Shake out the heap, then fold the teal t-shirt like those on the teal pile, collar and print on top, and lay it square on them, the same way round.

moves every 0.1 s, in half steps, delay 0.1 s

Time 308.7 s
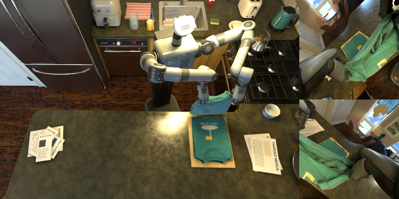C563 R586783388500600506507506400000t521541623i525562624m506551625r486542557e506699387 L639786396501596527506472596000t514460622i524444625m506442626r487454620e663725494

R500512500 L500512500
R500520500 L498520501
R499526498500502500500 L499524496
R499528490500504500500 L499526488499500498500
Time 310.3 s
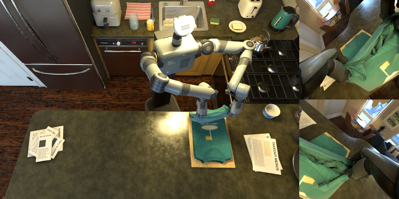C563 R587804370501600510495510401000t521541623i525562624m506551625r486542557e510712380 L640807377501597525505475597000t514460622i524444625m506442626r487454619e669751475

R498526471502504499500 L498524471
R501526473502506499500 L498524471
R501526473502506499500 L500526471
R501526473502504499500 L502524468498500501500
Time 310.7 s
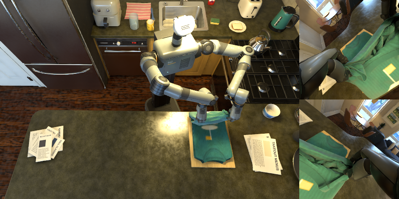C563 R587810364501599512492512401000t521541623i525562624m506551625r486542557e510716378 L640812370502597524505476597000t514460622i524444625m506442626r487454619e668757469

R500526471502504499500 L500524469
R500526471502506499500 L500524471e493514475
R500524471502506499500 L500524471
R500524471502504499500 L500524469
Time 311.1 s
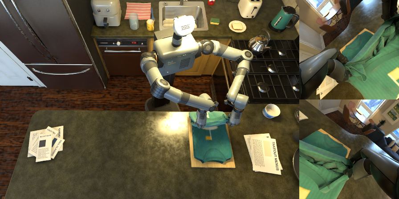C563 R587816358501599513488513402000t521541623i525562624m506551625r486542557e511721376 L640818363501597523505477597000t514460622i524444625m506442626r487454619e667761463

R500526471504502499500 L500526469500498500500
R500526471504504499500 L500524469
R500526471504504499500 L500524469
R500524471504504499500 L500522469
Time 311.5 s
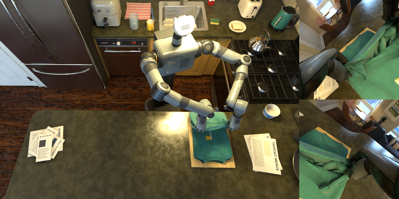C563 R587822351502599516485516402000t521541623i525562624m506551625r486542557e512726375 L640824357501597524504476597000t514460622i524444625m506442626r487454619e664766457

R500524469 L500522469
R500524469502502499500 L500524469500498500500
R500524471503504497500 L499524467
R500524471503504497500 L499522467
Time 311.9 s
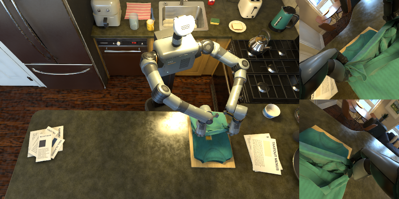C563 R587828345503598519483519403000t521541623i525562624m506551625r486542557e512732374 L640829350500597524503476597000t514460622i524444625m506442626r487454619e661769450

R500526471504504499500 L500522469499500498500
R500526471504504499500 L502524470
R501526473504504499500 L502524470500498500500
R499526473504504499500 L500524469
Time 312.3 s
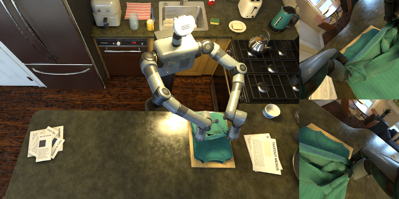C563 R587834338504598522481522404000t521541623i525562624m506551625r486542557e513738373 L640835343501597525503475597000t514460622i524444625m506442626r487454619e656772443

R497528474504504499500 L498526469500498500500
R497528472504504499500 L498526469501496498500
R497528474503504497500 L500526471
R498526478503504497500 L500524475500498500500
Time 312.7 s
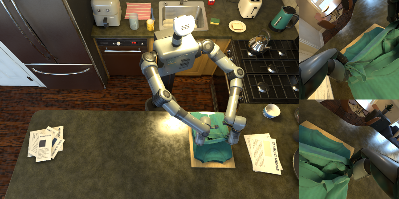C563 R586840332505597525478526406000t521541623i525562624m506551625r486542557e515745373 L640841336501597526500474597000t514460622i524444625m506442626r487454619e651774436

R499522480 L500520477500498500500
R500516485502502499500 L500514484
R499512490 L499510490
R499506496500502500500 L500504494
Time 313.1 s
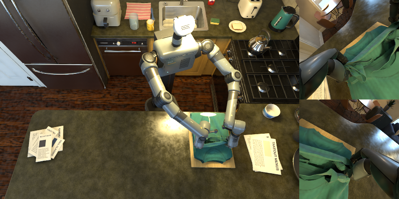C563 R586844328507596527476528407000t521541623i525562624m506551625r486542557e517751374 L640845332500596527499473596000t514460622i524444625m506442626r487454619e645776431

hold
hold
hold
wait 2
L499502498
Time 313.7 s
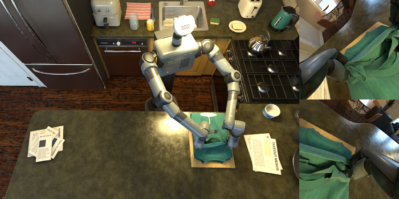C563 R586845328507596527476528407000t521541623i525562624m506551625r486542557e517752374 L640845331500596526499474596000t514460622i524444625m506442626r487454619e645776430

hold
hold
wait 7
R497498490 L500498492
R495498483t501528485i499486495m500487491r500500501 L500496484500498500500t507472486i499517492m500510495r500497500
